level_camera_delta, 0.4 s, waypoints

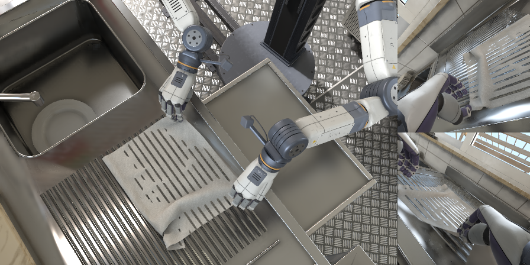R -33 1137 454, -4 93 -37, -51 -34 -79, 0, tips 13 48 124, 22 51 126, 4 53 129, -12 47 122, -28 48 109. L 137 1124 245, -2 100 -3, 66 3 75, 26, tips 16 -29 123, 21 -70 125, 4 -70 125, -13 -71 122, -27 -74 109. Camera 2056, 2 94 34, 100 -2 0

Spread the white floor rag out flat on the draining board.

R500500500t507538477i496474487m501482489l500500500 L491521495501523500507t500506502i500499500m500500500r500500500l500500500
